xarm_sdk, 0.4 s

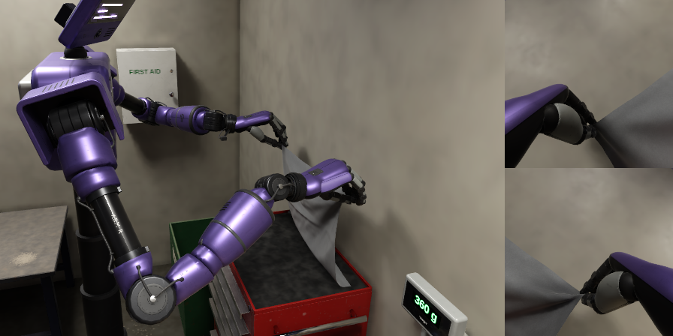R 879 -384 427, 70 11 -70, 69 12 71, 0, tips 25 77 216, 39 93 221, 7 88 218, -22 88 213, -48 92 191. L 868 233 428, 69 -12 -71, -70 12 -70, 0, tips 26 -75 218, 39 -96 221, 7 -87 219, -22 -88 213, -48 -92 191. Camera 160 -1558 1049, 28 89 -36, 95 -30 1
right.set_servo_cartesian([878.6, -384.0, 427.2, 134.8, 0.3, 99.4])
right.set_gripper_position(0)
right.move_thumb(25.3, 77.0, 216.2)
right.move_index(38.6, 93.2, 221.4)
right.move_middle(7.2, 87.6, 218.4)
right.move_ring(-21.7, 88.1, 212.8)
right.move_little(-48.5, 91.8, 191.4)
left.set_servo_cartesian([868.2, 233.4, 427.6, -135.5, -0.2, -99.8])
left.set_gripper_position(0)
left.move_thumb(26.2, -74.5, 218.1)
left.move_index(38.5, -95.5, 221.1)
left.move_middle(7.1, -87.1, 218.8)
left.move_ring(-21.9, -87.9, 212.7)
left.move_little(-48.2, -92.0, 191.1)

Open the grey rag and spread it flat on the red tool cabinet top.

right.set_servo_cartesian([810.7, -384.5, 363.4, 137.4, 0.1, 99.5])
right.move_thumb(30.0, 105.3, 204.6)
right.move_index(35.1, 70.1, 212.5)
right.move_middle(8.1, 80.7, 214.9)
right.move_ring(-21.7, 88.3, 212.9)
right.move_little(-48.4, 92.7, 191.4)
left.set_servo_cartesian([803.5, 233.1, 363.5, -137.9, -0.1, -99.8])
left.move_thumb(30.2, -109.1, 203.9)
left.move_index(35.0, -72.7, 211.7)
left.move_middle(7.9, -79.2, 215.0)
left.move_ring(-21.9, -88.5, 212.7)
left.move_little(-48.2, -92.1, 191.1)
